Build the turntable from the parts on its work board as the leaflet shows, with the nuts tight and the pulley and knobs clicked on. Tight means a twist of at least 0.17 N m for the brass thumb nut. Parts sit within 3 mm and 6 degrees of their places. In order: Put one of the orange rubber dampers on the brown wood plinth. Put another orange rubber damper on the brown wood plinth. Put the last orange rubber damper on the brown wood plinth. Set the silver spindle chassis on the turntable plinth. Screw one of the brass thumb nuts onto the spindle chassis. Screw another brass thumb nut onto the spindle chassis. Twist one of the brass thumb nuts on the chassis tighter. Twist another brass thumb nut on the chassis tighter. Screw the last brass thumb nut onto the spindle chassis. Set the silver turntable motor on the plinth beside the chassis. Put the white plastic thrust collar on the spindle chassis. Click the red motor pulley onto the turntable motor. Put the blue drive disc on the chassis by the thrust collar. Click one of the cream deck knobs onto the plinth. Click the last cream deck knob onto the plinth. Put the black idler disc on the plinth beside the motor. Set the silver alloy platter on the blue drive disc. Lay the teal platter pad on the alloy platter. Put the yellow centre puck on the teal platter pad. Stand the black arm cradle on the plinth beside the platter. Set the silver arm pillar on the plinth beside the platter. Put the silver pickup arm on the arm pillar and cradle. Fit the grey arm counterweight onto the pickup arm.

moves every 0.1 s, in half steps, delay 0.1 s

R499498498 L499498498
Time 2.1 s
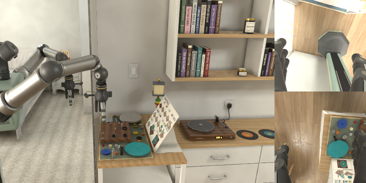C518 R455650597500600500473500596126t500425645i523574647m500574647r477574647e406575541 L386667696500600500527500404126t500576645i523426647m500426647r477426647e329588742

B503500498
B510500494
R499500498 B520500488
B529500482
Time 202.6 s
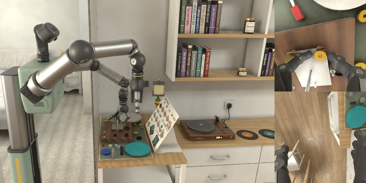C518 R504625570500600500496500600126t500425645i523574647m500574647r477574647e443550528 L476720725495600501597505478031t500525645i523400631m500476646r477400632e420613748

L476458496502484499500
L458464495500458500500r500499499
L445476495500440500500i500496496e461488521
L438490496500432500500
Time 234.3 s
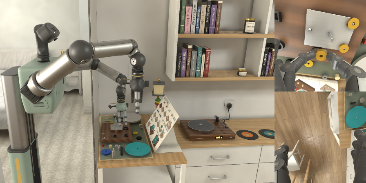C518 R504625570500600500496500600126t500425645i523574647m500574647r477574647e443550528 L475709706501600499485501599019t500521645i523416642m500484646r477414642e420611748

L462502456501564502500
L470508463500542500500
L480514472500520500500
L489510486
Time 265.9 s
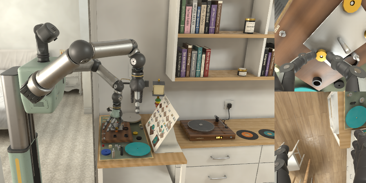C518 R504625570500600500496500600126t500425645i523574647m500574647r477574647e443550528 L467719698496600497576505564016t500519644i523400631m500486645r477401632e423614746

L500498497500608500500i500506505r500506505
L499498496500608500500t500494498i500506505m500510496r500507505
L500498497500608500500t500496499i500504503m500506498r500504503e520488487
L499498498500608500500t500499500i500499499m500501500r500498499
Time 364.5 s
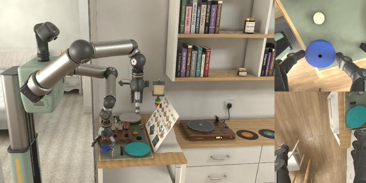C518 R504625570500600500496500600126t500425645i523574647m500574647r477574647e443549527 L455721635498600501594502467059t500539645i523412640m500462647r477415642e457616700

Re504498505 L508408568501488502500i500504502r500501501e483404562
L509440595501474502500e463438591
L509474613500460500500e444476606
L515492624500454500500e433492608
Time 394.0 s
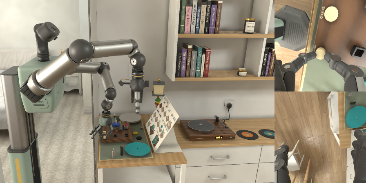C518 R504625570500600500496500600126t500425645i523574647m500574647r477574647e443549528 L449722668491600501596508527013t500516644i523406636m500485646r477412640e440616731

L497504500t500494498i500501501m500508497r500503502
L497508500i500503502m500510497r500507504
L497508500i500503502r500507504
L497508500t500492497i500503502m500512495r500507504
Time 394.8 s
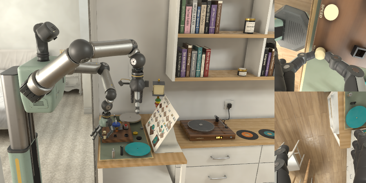C518 R504625570500600500497500600126t500425645i523574647m500574647r477574647e443549527 L449723668492600501596508527015t500517644i523411640m500484646r477420644e440617730

L494502502i500499499m500525489
L494496502t500484493
L494494502t500483493
L494492502
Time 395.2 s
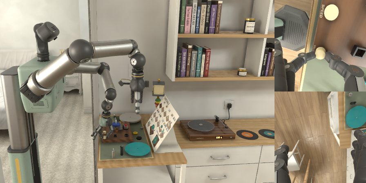C518 R504625570500600500497500600126t500425645i523574647m500574647r477574647e443549528 L449722668492600501596508527015t500517644i523415643m500484646r477422645e440617730

L494492502
hold
L498492501
hold
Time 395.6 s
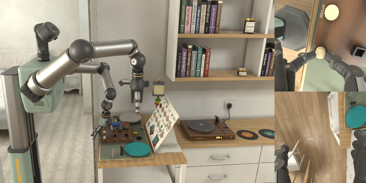C518 R504625570500600500496500600126t500425645i523574647m500574647r477574647e443549527 L449722668491600501596508527015t500517645i523415643m500484646r477422645e440617731

L500494500
hold
Lt500485494m500524489
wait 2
L499496498t500486494m500523490
Lt500489496i500497498m500517493
Lt500496499i500499499m500506498
Lt500501500i500499500m500499500
L498496501
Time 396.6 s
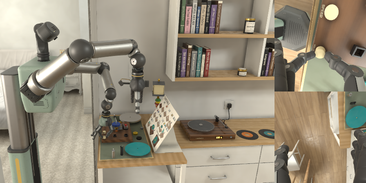C518 R504625570500600500496500600126t500425645i523574647m500574647r477574647e443549527 L449722668491600501596508527017t500517645i523417644m500483647r477422645e440617731

Lt500501500i500498499
L497498500t500501500m500500499
Lt500504499i500498499m500498499r500497499
Lt500505500i500493495m500496500r500490495
Li500489493r500484491
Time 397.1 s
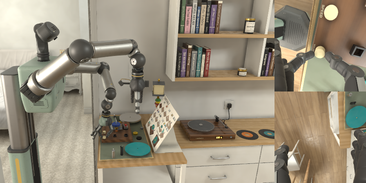C518 R504625570500600500496500600126t500425645i523574647m500574647r477574647e443549528 L449722669492600501596508527021t500519645i523415642m500481646r477421645e440616731

Li500492495m500498500r500485491
Lt500502500i500489492r500487491
Li500491492r500491493
Lr500494495
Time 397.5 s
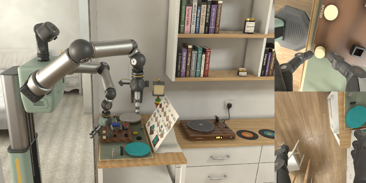C518 R504625570500600500496500600126t500425645i523574647m500574647r477574647e443549528 L449722669491600501596508527027t500523645i523405636m500478646r477404635e440616731

Li500493494r500496496
Li500493494
L500496500t500502500i500496496m500498500
L510480503500498500500t500506500i500498498m500495500
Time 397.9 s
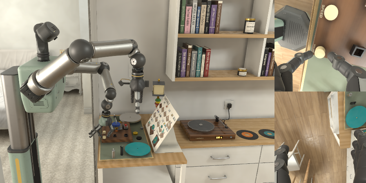C518 R504625570500600500496500600126t500425645i523574647m500574647r477574647e443549528 L449722669491600501596508527028t500524645i523399631m500478646r477399630e440616731

L525466508500492500500t500508500m500492500
L550474514502468499500t500507500
L572488519502442499500
L576496521503428500500e505496496
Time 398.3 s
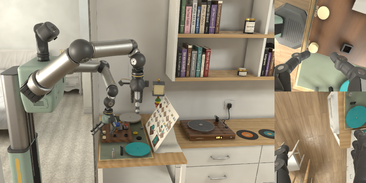C518 R504625570500600500496500600126t500425645i523574647m500574647r477574647e443549528 L455717670492600500592507538041t500530645i523397629m500471646r477398629e439613732

L572496519502422499500e505496496
L568494518502422499500
L565494517503424498500
L565496517503424498500
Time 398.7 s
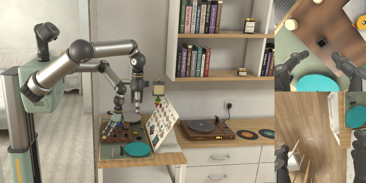C518 R504625570500600500496500600126t500425645i523574647m500574647r477574647e443549528 L471716675492600497558507582045t500532645i523397629m500469646r477398629e440613732

L567498516503424498500
L568498518502422496500
L568496518502424496500
L569498519502422496500
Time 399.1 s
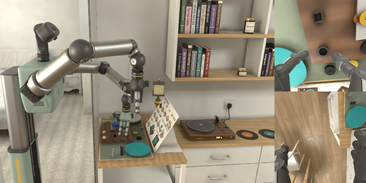C518 R504625570500600500496500600126t500425645i523574647m500574647r477574647e443549528 L486716678496600496504504600045t500532645i523397629m500469646r477398629e441615729

L568498518502424496500e520506471
L567500520502428496500e524506466
L566504519503438495500e524508463
L547518517503462498500
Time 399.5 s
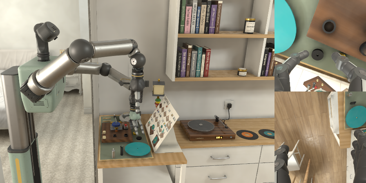C518 R504625570500600500497500600126t500425645i523574647m500574647r477574647e443548527 L502716683500600496450504586045t500532645i523397629m500469646r477398629e445617724

L526524510502486499500
L509516505
L501504502
hold
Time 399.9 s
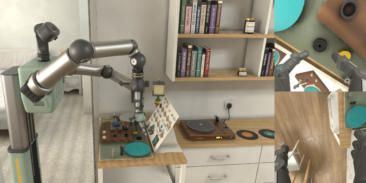C518 R504625570500600500496500600126t500425645i523574647m500574647r477574647e443549527 L509720685502600497435503576045t500532645i523397629m500469646r477398629e448619719

hold
hold
hold
hold
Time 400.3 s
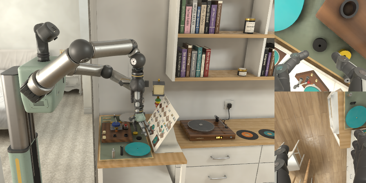C518 R504625570500600500496500600126t500425645i523574647m500574647r477574647e443549527 L509720686502600497435503576045t500532645i523397629m500469646r477398629e448619719

L498498497
hold
hold
hold
L496516498
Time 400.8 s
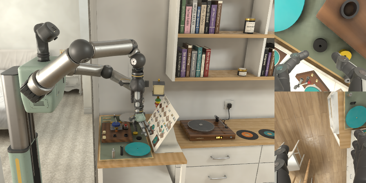C518 R504625570500600500496500600126t500425645i523574647m500574647r477574647e443549527 L509720685502600497435503576045t500532645i523397629m500469646r477398629e448619719

L498536497
L499542498
L500536500
L497526500
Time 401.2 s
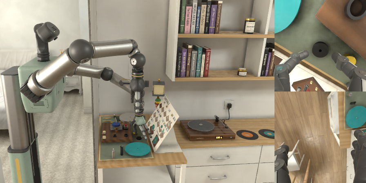C518 R504625570500600500496500600126t500425645i523574647m500574647r477574647e443549527 L510728685502600497435503576045t500532645i523397629m500469646r477398629e448623716

L497518500
L500508500
L500504500
hold
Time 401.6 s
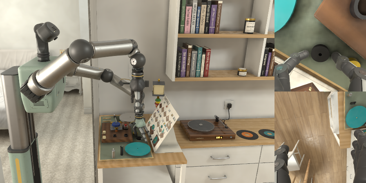C518 R504625570500600500496500600126t500425645i523574647m500574647r477574647e443549527 L510731685502600497435503576045t500532645i523397629m500469646r477398629e448625715

L497500500
hold
Lt500497500m500503500
Lt500495500m500505500
hold
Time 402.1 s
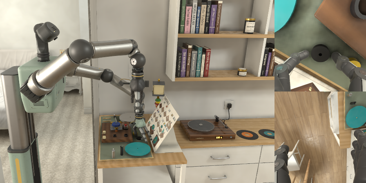C518 R504625570500600500496500600126t500425645i523574647m500574647r477574647e443549527 L510731685502600498435503576044t500532645i523397629m500470646r477398629e449625714

Lt500495500m500505500
Lt500495500m500504500
Lt500495500
Lt500499500m500501500
Lt500495499i500503503m500506499r500502502
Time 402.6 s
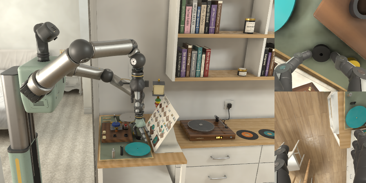C518 R504625570500600500496500600126t500425645i523574647m500574647r477574647e443549527 L510731685502600498435503576037t500530645i523397629m500475647r477398629e449625714

Li500506505m500507498r500504503
Lt500494498i500506505r500505504
Li500506505r500506505
Lt500494499i500506505
Li500506504r500505504
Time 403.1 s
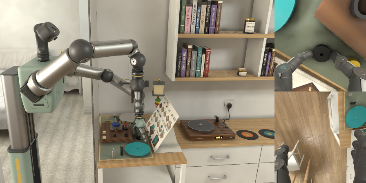C518 R504625570500600500496500600126t500425645i523574647m500574647r477574647e443549527 L510731685502600498435503576034t500529645i523403634m500477646r477403633e449625714

L498486497i500502502r500506504
L499460496r500507504
L493428503499502498500i500502501r500506504
L477406519499506498500i500501501m500507499
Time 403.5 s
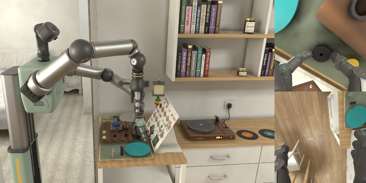C518 R504625570500600500497500600126t500425645i523574647m500574647r477574647e443549527 L510728685502600498435503576034t500529645i523407637m500476646r477409638e448624716

L456412535500526500500
L439438549501554502500i500501501e465452562
L429468559501572502500i500499499m500507498r500501501
L426488564498578501500
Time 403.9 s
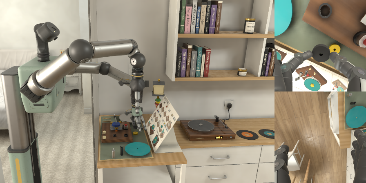C518 R504625570500600500496500600126t500425645i523574647m500574647r477574647e443549527 L502711691502600497453504588034t500528645i523408638m500476647r477413640e442613729

L426500564498576501500
L428500563500574500500
L436498554501560502500
L449496538501536502500
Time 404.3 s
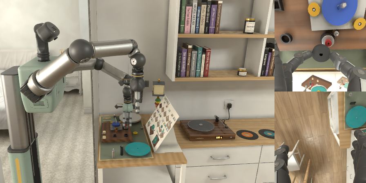C518 R504625570500600500496500600126t500425645i523574647m500574647r477574647e443549527 L486710706500600496508504600034t500528645i523410639m500476647r477413641e428609743

L468498523500516500500
hold
hold
hold
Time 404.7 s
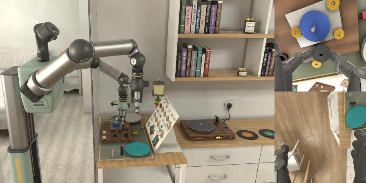C518 R504625570500600500496500600126t500425645i523574647m500574647r477574647e443549528 L479710712500600496525504597034t500528645i523410640m500476647r477413641e421608748

hold
L496504498
L496510498
L497514500
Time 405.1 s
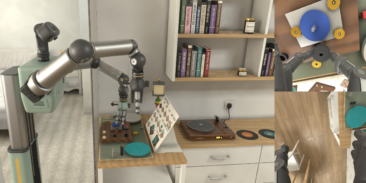C518 R504625570500600500496500600126t500425645i523574647m500574647r477574647e443549528 L479710712500600496525504597034t500528645i523410640m500476647r477413641e421609748

L498512501
L497508500
L499502498
L499500498
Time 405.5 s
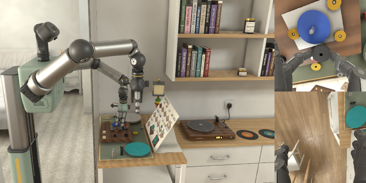C518 R504625570500600500496500600126t500425645i523574647m500574647r477574647e443549528 L479713712499600496525504597034t500528645i523410640m500476647r477413641e422610747

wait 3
L498498497
L498500497
hold
L499500498
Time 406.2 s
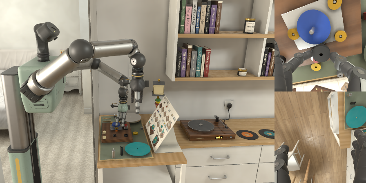C518 R504625570500600500496500600126t500425645i523574647m500574647r477574647e443549528 L479714712500600496525504597034t500528645i523410640m500476647r477413641e422610747

L499502498
L499502498
L499502498
L498502497
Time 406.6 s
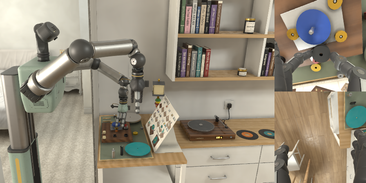C518 R504625570500600500496500600126t500425645i523574647m500574647r477574647e443549528 L479714712499600496525504597034t500528645i523410640m500476647r477413641e422610747

L496504498
L497504500
hold
L499502498
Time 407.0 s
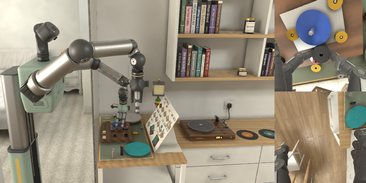C518 R504625570500600500496500600126t500425645i523574647m500574647r477574647e443549528 L479715712500600496525504597034t500528645i523410640m500477646r477413641e422611747

hold
hold
L498498497
L496494498
L497492500
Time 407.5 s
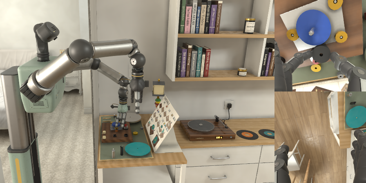C518 R504625570500600500496500600126t500425645i523574647m500574647r477574647e443549528 L479715712500600496525504597034t500528645i523410640m500477646r477413641e422611747

L500492500
L499492498
hold
hold
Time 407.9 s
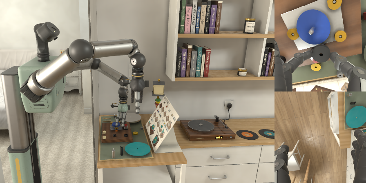C518 R504625570500600500497500600126t500425645i523574647m500574647r477574647e443549528 L479714712500600496525504597034t500528645i523410640m500476646r477413641e422610747

L499498498
L499498498501500502500
L499498498501500504500
L499500498502500506500
L499500498501500504500
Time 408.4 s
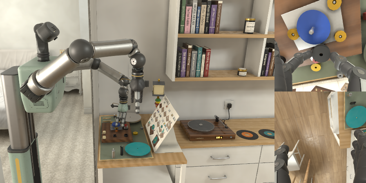C518 R504625570500600500496500600126t500425645i523574647m500574647r477574647e443549528 L479714712498600497525504597034t500528645i523410640m500476646r477413641e423610747

L498502497
hold
L497502500
L499502498
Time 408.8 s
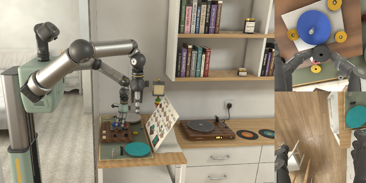C518 R504625570500600500496500600126t500425645i523574647m500574647r477574647e443549528 L479714712496600497525504597034t500528645i523410640m500476646r477413641e424611746

L500502497
L500502497t500495499m500506499
L499502498
Lt500499500i500491493m500495501r500487491
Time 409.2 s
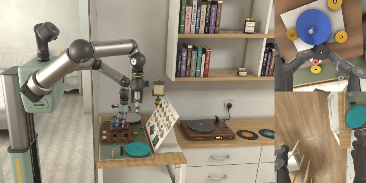C518 R504625570500600500496500600126t500425645i523574647m500574647r477574647e443549528 L479715712496600497525504597026t500525644i523410640m500481645r477413641e424611746

Lt500500501i500492494
Li500492494m500494502r500489492
Li500495496m500495502r500494495
Li500496497r500496496
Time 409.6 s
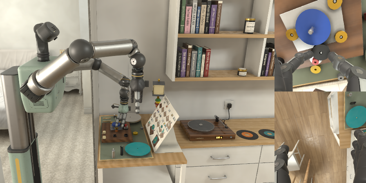C518 R504625570500600500496500600126t500425645i523574647m500574647r477574647e443549528 L479716712496600497525504597030t500525645i523405636m500477646r477402633e424611746

Lt500499500i500495496m500499500
Li500495495m500502499r500498498
hold
L496500498r500497498
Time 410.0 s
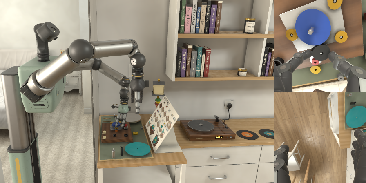C518 R504625570500600500496500600126t500425645i523574647m500574647r477574647e443549528 L479716712496600497525504597032t500526645i523400631m500475647r477401632e424611746

Lt500502500m500497500r500496496
Lt500506499i500499500m500494500r500498498
Lt500508499m500493500
Lt500508499
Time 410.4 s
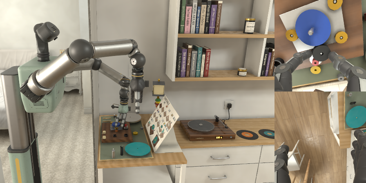C518 R504625570500600500496500600126t500425645i523574647m500574647r477574647e443549528 L479716712496600497525504597035t500527645i523397629m500474647r477398629e424611746

Lt500504500
Lt500501500
hold
Lt500499500
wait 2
L498470501e501484502
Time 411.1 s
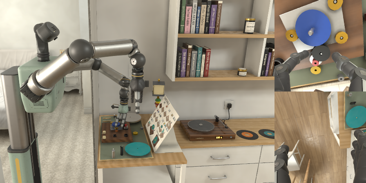C518 R504625570500600500496500600126t500425645i523574647m500574647r477574647e443549528 L479716712496600497525504597046t500533645i523397629m500469647r477398629e424611746

L498442501e495470507
L497428500
L493434498
L495458497
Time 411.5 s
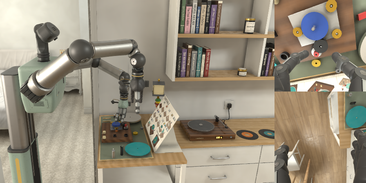C518 R504625570500600500496500600126t500425645i523574647m500574647r477574647e443549528 L479705712497600497525504597046t500533645i523397629m500469647r477398629e422606747

hold
L499498498
hold
hold
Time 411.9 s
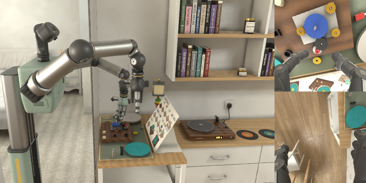C518 R504625570500600500496500600126t500425645i523574647m500574647r477574647e443549528 L479701712496600497525504597046t500533645i523397629m500469647r477398629e422605748

L499498496 B500500501
L501498492500502500500 B500501502
L504498486 B500502504
L508498484500502500500 B500502506
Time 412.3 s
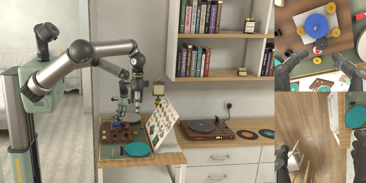C518 R504625571500600500496500600126t500425645i523574647m500574647r477574647e443549528 L479701712496600497525504597046t500533645i523397629m500469647r477398629e422605748

L508498481500504500500 B501502508
L508498475500504500500 B501503510
L513498472500504500500 B501504511
L515498468500506500500 B500504513
